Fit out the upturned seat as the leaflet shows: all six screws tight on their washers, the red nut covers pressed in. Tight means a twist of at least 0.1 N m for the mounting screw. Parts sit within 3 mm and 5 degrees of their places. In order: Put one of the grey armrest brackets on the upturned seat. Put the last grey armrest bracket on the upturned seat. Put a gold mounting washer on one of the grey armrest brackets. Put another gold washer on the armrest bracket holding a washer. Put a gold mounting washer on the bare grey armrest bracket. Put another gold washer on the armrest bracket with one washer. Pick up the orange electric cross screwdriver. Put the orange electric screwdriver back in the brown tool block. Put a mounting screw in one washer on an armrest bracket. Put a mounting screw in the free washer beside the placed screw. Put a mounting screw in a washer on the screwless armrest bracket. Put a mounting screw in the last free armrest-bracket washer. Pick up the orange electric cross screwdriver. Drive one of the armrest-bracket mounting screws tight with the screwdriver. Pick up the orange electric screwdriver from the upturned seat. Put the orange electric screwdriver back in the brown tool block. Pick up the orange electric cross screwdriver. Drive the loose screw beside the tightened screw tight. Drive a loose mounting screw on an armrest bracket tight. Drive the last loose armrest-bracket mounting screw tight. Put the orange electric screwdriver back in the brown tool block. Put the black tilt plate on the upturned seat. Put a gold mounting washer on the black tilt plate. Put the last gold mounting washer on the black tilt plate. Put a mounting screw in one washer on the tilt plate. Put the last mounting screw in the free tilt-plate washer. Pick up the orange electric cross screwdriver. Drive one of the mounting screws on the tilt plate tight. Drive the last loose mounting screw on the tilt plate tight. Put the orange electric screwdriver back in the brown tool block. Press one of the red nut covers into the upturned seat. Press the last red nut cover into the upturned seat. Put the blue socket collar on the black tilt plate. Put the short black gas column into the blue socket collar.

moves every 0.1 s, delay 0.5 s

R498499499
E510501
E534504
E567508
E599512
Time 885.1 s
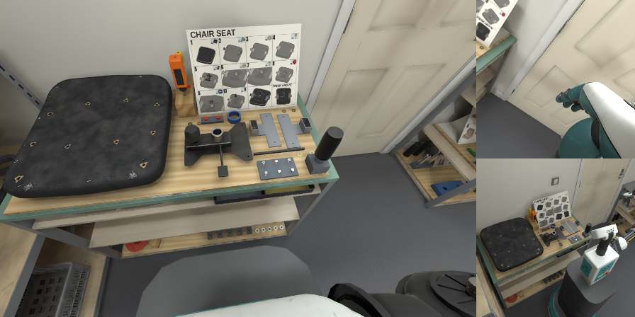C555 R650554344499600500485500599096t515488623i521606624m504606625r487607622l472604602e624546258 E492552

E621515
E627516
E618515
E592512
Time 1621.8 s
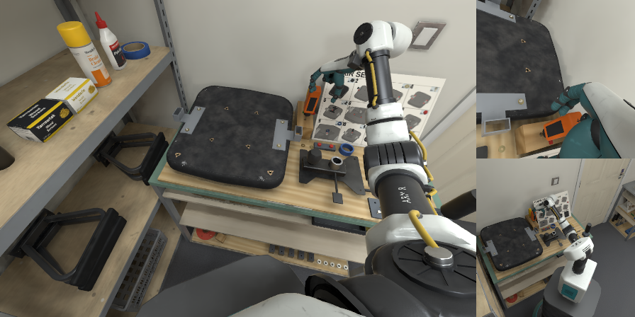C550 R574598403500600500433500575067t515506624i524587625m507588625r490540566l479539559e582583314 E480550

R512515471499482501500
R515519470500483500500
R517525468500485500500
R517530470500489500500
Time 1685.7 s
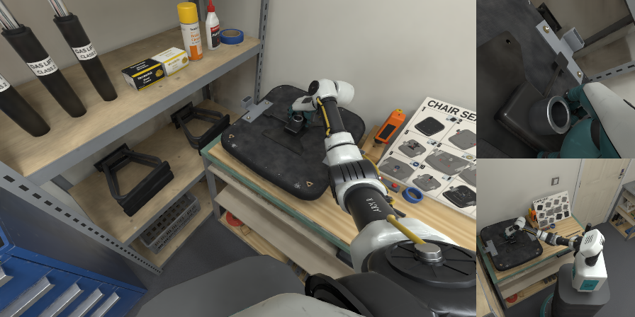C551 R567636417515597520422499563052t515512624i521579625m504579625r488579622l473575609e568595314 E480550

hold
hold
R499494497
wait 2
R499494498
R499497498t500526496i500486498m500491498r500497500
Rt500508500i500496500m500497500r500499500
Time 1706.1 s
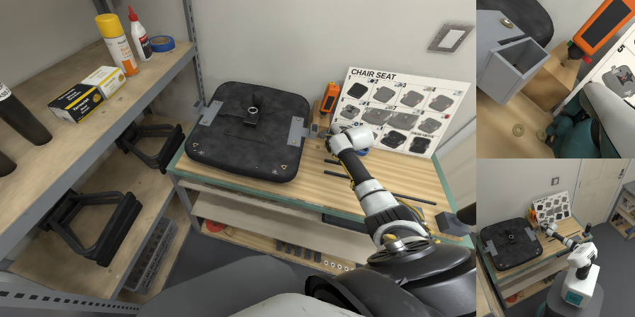C551 R601656401503598521515479597000t521544581i518548625m506544574r490540566l478539559e586608287 E480550

R498503500
R498503500
R499503499
R499503499
R499502499
R499501499
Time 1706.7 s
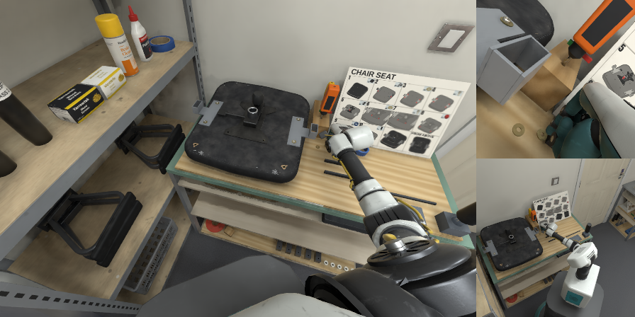C551 R601657401503598521515479597000t521544581i518548625m506544574r490540566l478539559e586608287 E480550

R499500499
hold
R499499499
hold
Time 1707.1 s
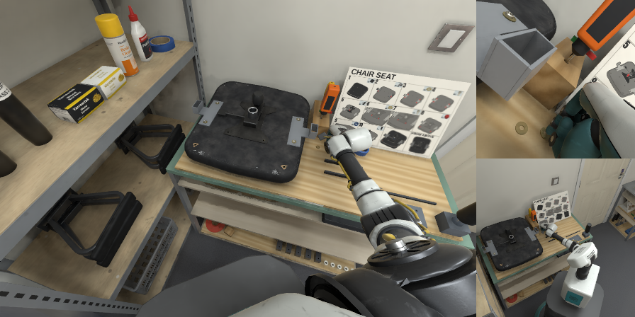C551 R601659401503598520515479597000t521544581i518548625m506544574r490540566l478539559e584608288 E480550

hold
hold
R500499499
hold
R499500498
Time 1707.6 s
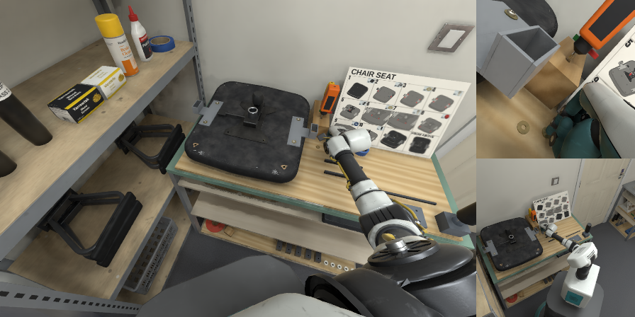C551 R601660401503598521515479597000t521544581i518548625m506544574r490540566l478539559e584609288 E480550

R499498499i499500500
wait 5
R499498498
R499499497
R498499496
R497499495
R497499495
R497499494
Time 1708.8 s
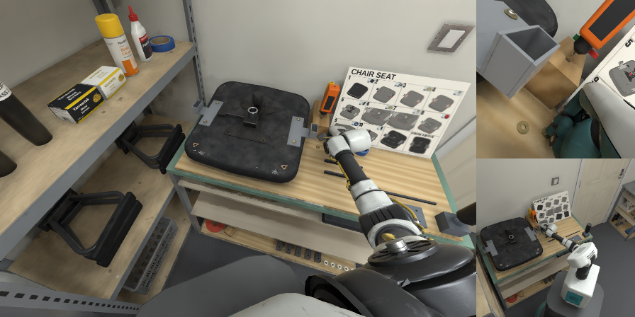C551 R601660401503598521515479597000t521544581i517548625m506544574r490540566l478539559e584609288 E480550

R496499493
R495499492i500499500
R495498492
R495498492
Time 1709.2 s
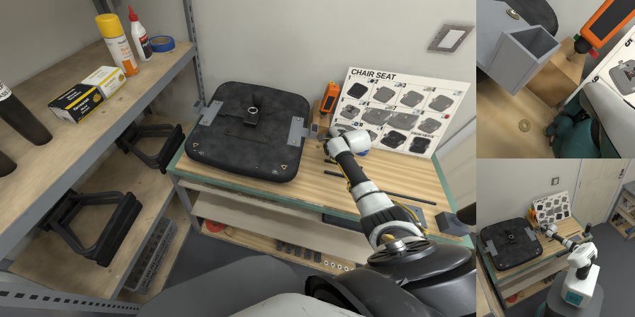C551 R595664403503598521514479597000t521544581i517548625m506544574r490540566l478539559e579613290 E480550

R495499493
R496499494i500499500
R497498495
R497498496
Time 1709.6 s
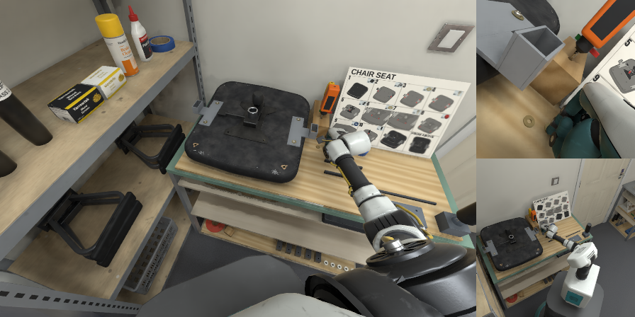C551 R599660398503598521515479597000t521544581i517549625m506544574r490540566l478539559e586610284 E480550

R498498497
Ri500501500
hold
hold
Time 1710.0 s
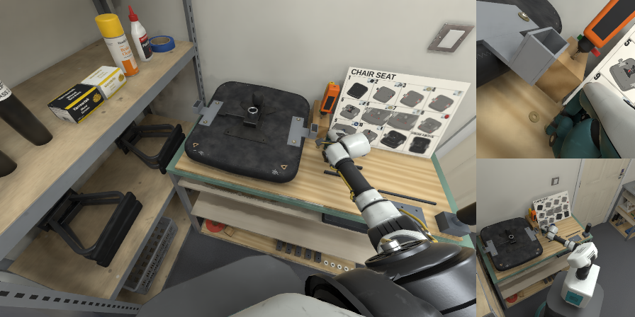C551 R598660396503598521515479597000t521544581i517549625m506544574r490540566l478539559e587610282 E480550

R499495499
R498491499
R498486500499498500500
R499483500497496500500
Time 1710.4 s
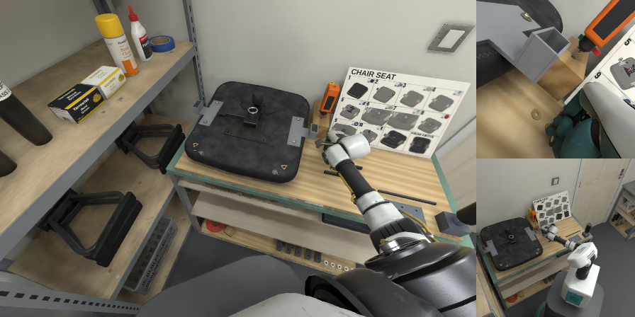C551 R597660395503598521515479597000t521544580i517546624m506544574r490540566l478539559e588610281 E480550

R499483501493493500500
R498484501491491500500
R497486501491491500500
R498489500492492500500
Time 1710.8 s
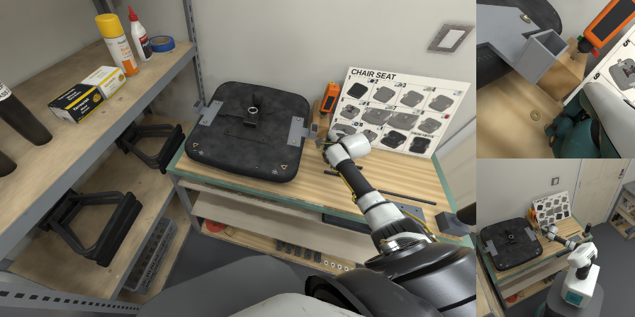C551 R597659394503598521515479597000t521544580i518546624m506544574r490540566l478539559e589610280 E480550

R498492500493494501500
R498493500495496501500
hold
hold
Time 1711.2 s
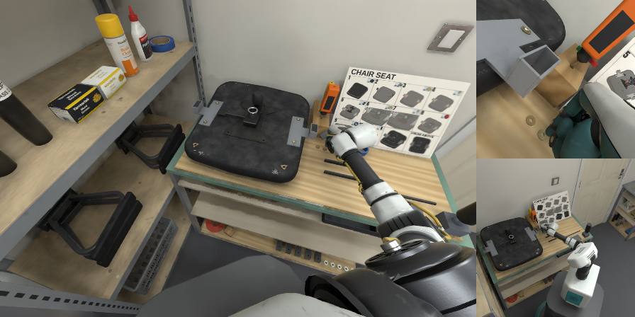C551 R597653395501599513507487599000t521544580i518546624m506544574r490540566l478539559e591605284 E480550

hold
Rt500500502i499505502
Rt499499517i498519505
Rt497482538i497539505
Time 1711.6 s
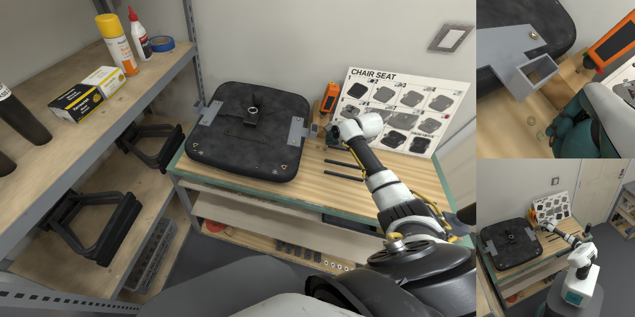C551 R596650395499600503498497600000t521544580i518546624m506544574r490540566l478539559e591602288 E480550

Rt495454540i498548500l501500500
Rt496449526i500542496
Rt497462507
Rt499482498
Rt499493498i500503499
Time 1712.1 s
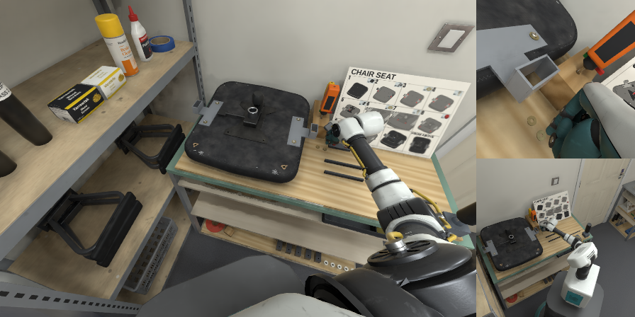C551 R596650395499600503497497600000t521544585i517551626m506544574r490540566l478539559e591602289 E480550

hold
hold
R500501499500499500500t500513502i500486502
R500503500t500516500i499482499
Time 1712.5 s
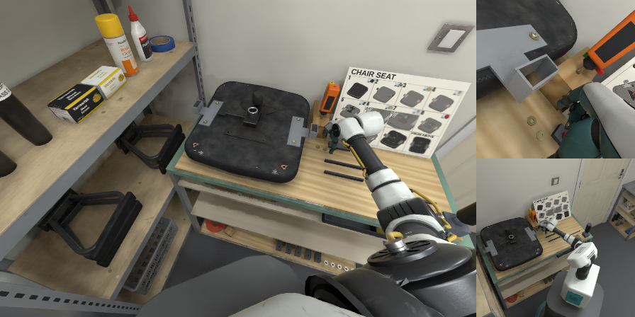C551 R596650395499600503497497600063t516495625i515603625m506544574r490540566l478539559e591602289 E480550

R501506501500498499500t500515497i500484496
R501507501500497499500t500510492i500487486
R501509501500496500500t501512484i501489484
R501509501500496500500t501510486i501490488
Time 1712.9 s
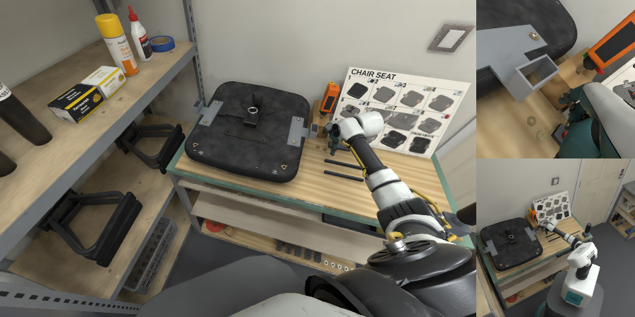C551 R596650395499600503497497600071t515488623i515605624m506544574r490540566l478539559e591602289 E480550

R501509501500496500500t501512490i501491495
R502508501500496500500t501511496i501494499
R502508501500497500500i501495500
R501507500501497500500t500502499i500497500
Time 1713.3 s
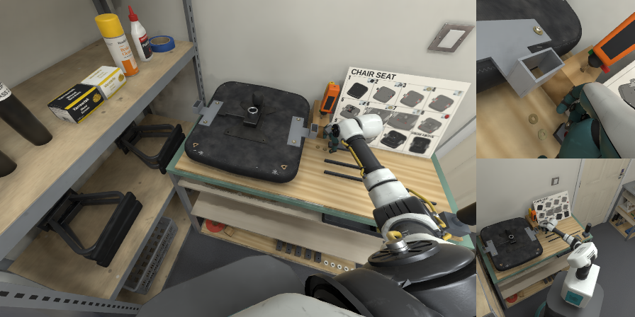C551 R597653396500600502494498600040t515508619i515582616m506544574r490540566l478539559e590603290 E480550

R500505499t500499500
R501502499500499499500t500499500
R500500499t500499500i500499500
R500499499500499500500t500504499i501495498m500500498r500500499l501500499
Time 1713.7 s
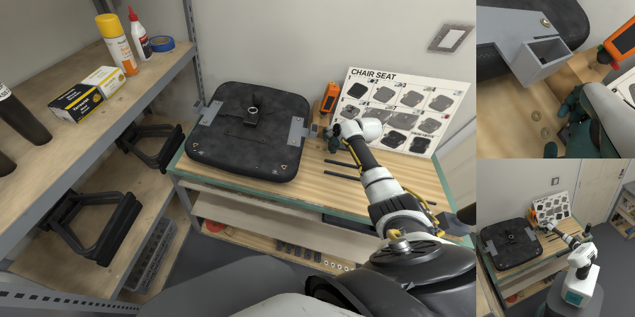C551 R598658397499600502488498599020t517522607i517571608m506544574r490540566l478539559e587603292 E480550

Rt500502500i500498500m500500499r500501500l501500500
Rt500505499i501496499m500500498r500501498l501500499
Rt500500501i500502501m500500501r500500501l500500501
hold
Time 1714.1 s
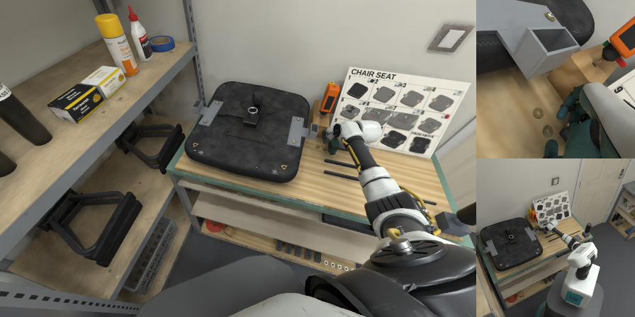C551 R598660397500600502486498599018t517523606i517569608m506544574r490540566l478539559e586603293 E480550

Ri499503501
hold
hold
R499499499
R499501499
